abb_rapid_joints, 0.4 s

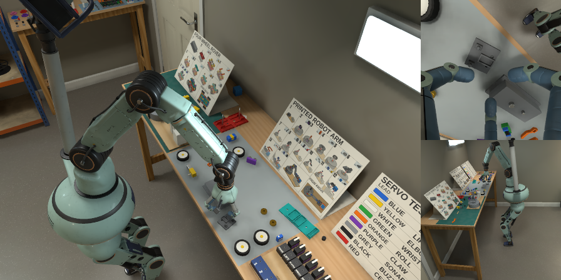R joints 43 29 106 9 40 -151, 342 -326 915, 0 1 -100, -20 98 1, 50, tips 0 -33 134, 29 17 134, -29 16 134. Torso joints 278. Base. Camera -54 -954 2008, 34 63 -70, 88 -48 -1
MoveAbsJ [42.6,29.0,105.9,9.0,40.2,-151.0], vmax, fine, tool0;
g_MoveTo 50.3;
Set_thumb [0.0,-32.9,133.9];
Set_index [29.0,16.7,133.6];
Set_middle [-28.8,16.4,133.7];
Set_torso [278.1];
Set_base [0.0,0.0,0.0];

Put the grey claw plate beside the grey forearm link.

MoveAbsJ [44.4,33.7,101.9,8.9,39.0,-154.1], vmax, fine, tool0;
g_MoveTo 50.1;
Set_thumb [0.0,-33.3,134.6];
Set_index [28.5,16.3,133.5];
Set_middle [-28.6,16.1,133.7];
Set_base [0.2,0.0,0.0];
